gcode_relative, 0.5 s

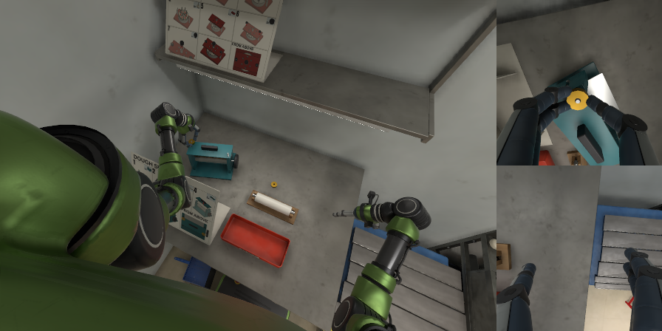R 518 -238 1003, 17 0 -98, 17 -98 3, 126, tips 0 -75 146, 12 74 147, -12 74 147. L 558 563 1022, 0 0 -100, 97 -26 0, 20, tips 0 18 144, 12 -19 146, -12 -18 146. Base. Head 26 57. Camera 99 32 1808, 48 23 -84, 44 -90 0

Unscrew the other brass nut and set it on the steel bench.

T2 G91 G1 X0.4 Y0.6 Z0.5 A-0.1 B0.1 C19.5 S4.7
